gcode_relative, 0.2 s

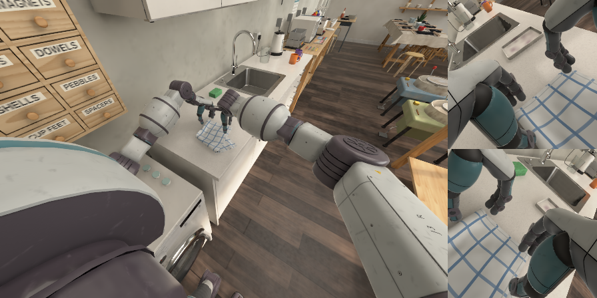R 684 398 969, -3 2 -100, 92 40 -2, 54, tips 22 20 153, 30 93 154, 6 97 154. L 687 543 964, -1 -5 -100, -99 13 0, 60, tips 21 -18 153, 30 -98 155, 6 -98 154. Head 33 49. Camera 110 43 1534, 55 36 -75, 54 -84 0

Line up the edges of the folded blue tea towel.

T1 G91 G1 X10.7 Y11.5 Z0.1 A1.5 B-0.5 C1.8 S55.7
T1 M100 (thumb) -0.4 -2.6 0.0
T1 M100 (index) 0.4 3.8 0.4
T2 G91 G1 X1.2 Y-4.2 Z0.2 A-0.4 B-0.7 C-0.1 S60.5
